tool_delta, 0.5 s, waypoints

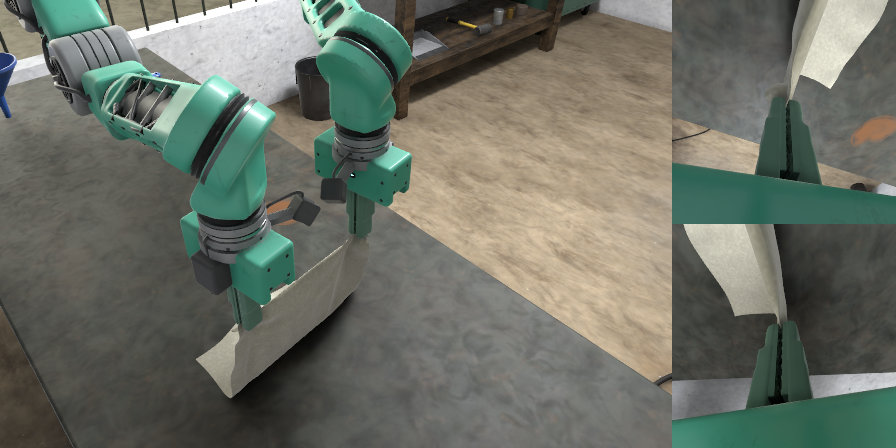R -102 485 413, -1 100 1, 78 1 -63, 2. L 26 485 565, 0 100 1, -77 -1 63, 1. Camera 606, -1 64 77, 100 1 0

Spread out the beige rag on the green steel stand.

R500515524499500500498 L500485524501501500499
